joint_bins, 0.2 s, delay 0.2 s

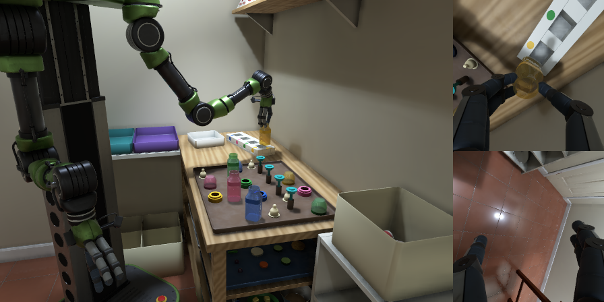R joints 14 -12 117 0 -103 0, 470 -319 856, 66 -17 -73, 71 -18 68, 126, tips 0 -75 146, 12 74 147, -12 74 147. L joints 61 28 90 -19 -83 -153, 340 755 977, -1 -1 -100, -2 100 -1, 29, tips 0 22 145, 12 -25 147, -12 -25 146. Torso joints 644. Base. Camera 994 -642 1350, -51 80 -32, 84 54 0

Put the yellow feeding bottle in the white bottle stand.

128 128 127 128 128 128 255 128 128 128 128 128 128 128 128 128 130 128 121 129 135 128 30 128 128 128 128 128 128 128 128 128 128 128 128 128
